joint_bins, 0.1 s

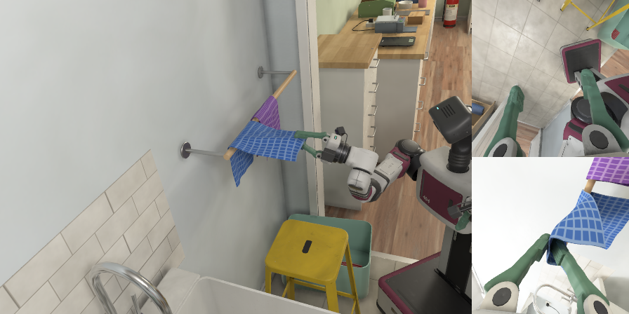R joints 95 -6 57 -73 -74 -50, 580 -119 1175, 71 -62 33, 25 -22 -94, 2. L joints 16 147 99 -32 98 -170, 270 288 953, 0 0 -100, 0 -100 0, 100. Torso joints 429. Camera 1024 827 1799, -21 -82 -54, -93 34 -15

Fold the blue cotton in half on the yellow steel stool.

140 131 116 132 129 129 0 128 128 128 128 128 128 255 128
